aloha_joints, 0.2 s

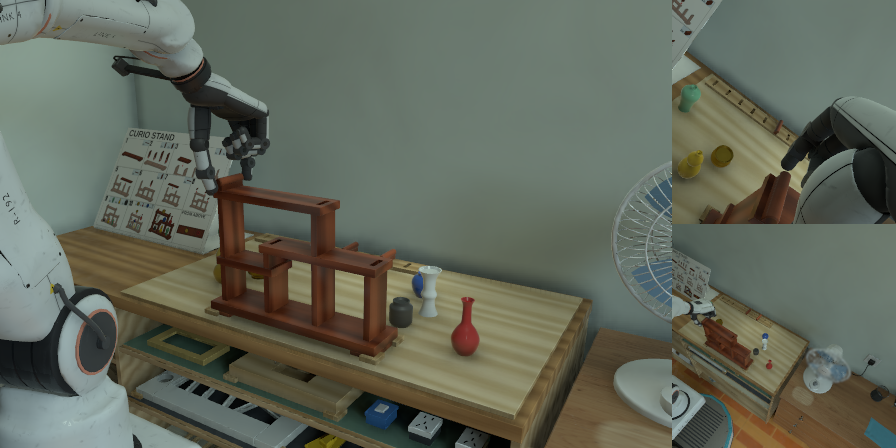R joints -18 -26 120 -32 56 10, 490 109 261, 8 -2 -100, 100 1 8, 47, tips 21 20 177, 21 113 178, 9 62 106, -14 57 94, -30 55 84. Torso joints 405. Base. Camera -297 -606 475, 82 51 -28, 53 -85 0
[-0.322, -0.454, 2.094, -0.566, 0.969, 0.179, 0.34, 0.021, 0.020, 0.177, 0.021, 0.113, 0.178, 0.009, 0.062, 0.106, -0.014, 0.057, 0.094, -0.030, 0.055, 0.084, 0.405, 0.000, 0.000, 0.000]

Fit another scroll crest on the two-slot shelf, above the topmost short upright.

[-0.324, -0.452, 2.061, -0.570, 1.004, 0.159, 0.34, 0.022, 0.019, 0.177, 0.021, 0.113, 0.178, 0.009, 0.062, 0.106, -0.014, 0.057, 0.094, -0.030, 0.055, 0.085, 0.405, 0.000, 0.000, 0.000]
